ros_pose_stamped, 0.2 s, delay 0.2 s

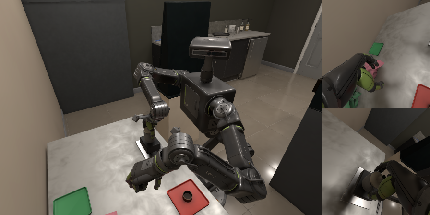R 361 53 934, 0 0 -100, 7 -100 0, 65, tips 15 6 124, 24 87 125, 7 87 126, -10 40 66, -21 39 59. L 470 386 999, 0 0 -100, -89 47 0, 50, tips 16 -14 124, 24 -80 125, 6 -80 125, -10 -40 66, -22 -39 60. Base. Camera 542 741 1523, -29 -80 -53, -94 34 -1
right_pose: {position: {x: 0.3609, y: 0.0532, z: 0.9336}, orientation: {x: 0.999, y: 0.035, z: 0.000, w: 0.002}}
right_gripper: {position: 0.0655}
right_thumb: {thumb_x: 0.0149, thumb_y: 0.0064, thumb_z: 0.1243}
right_index: {index_x: 0.0238, index_y: 0.0870, index_z: 0.1255}
right_middle: {middle_x: 0.0066, middle_y: 0.0869, middle_z: 0.1255}
right_ring: {ring_x: -0.0098, ring_y: 0.0402, ring_z: 0.0657}
right_little: {little_x: -0.0212, little_y: 0.0388, little_z: 0.0592}
left_pose: {position: {x: 0.4695, y: 0.3859, z: 0.9991}, orientation: {x: 0.517, y: -0.856, z: 0.002, w: 0.001}}
left_gripper: {position: 0.0504}
left_thumb: {thumb_x: 0.0156, thumb_y: -0.0143, thumb_z: 0.1243}
left_index: {index_x: 0.0237, index_y: -0.0798, index_z: 0.1250}
left_middle: {middle_x: 0.0059, middle_y: -0.0795, middle_z: 0.1253}
left_ring: {ring_x: -0.0101, ring_y: -0.0398, ring_z: 0.0660}
left_little: {little_x: -0.0218, little_y: -0.0390, little_z: 0.0596}
base: {forward: 0.0000, left: 0.0000, turn_left: 0.000}

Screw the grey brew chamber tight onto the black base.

right_pose: {position: {x: 0.3626, y: 0.0529, z: 0.9334}, orientation: {x: 0.894, y: 0.447, z: 0.000, w: 0.002}}
right_gripper: {position: 0.0656}
right_thumb: {thumb_x: 0.0150, thumb_y: 0.0065, thumb_z: 0.1243}
right_index: {index_x: 0.0238, index_y: 0.0869, index_z: 0.1255}
right_ring: {ring_x: -0.0099, ring_y: 0.0402, ring_z: 0.0654}
right_little: {little_x: -0.0215, little_y: 0.0388, little_z: 0.0587}
left_pose: {position: {x: 0.4700, y: 0.3854, z: 0.9991}, orientation: {x: 0.517, y: -0.856, z: 0.001, w: 0.001}}
left_gripper: {position: 0.0508}
left_thumb: {thumb_x: 0.0156, thumb_y: -0.0142, thumb_z: 0.1243}
left_middle: {middle_x: 0.0058, middle_y: -0.0794, middle_z: 0.1253}
left_ring: {ring_x: -0.0102, ring_y: -0.0401, ring_z: 0.0656}
left_little: {little_x: -0.0217, little_y: -0.0398, little_z: 0.0587}
base: {forward: 0.0000, left: -0.0001, turn_left: 0.000}
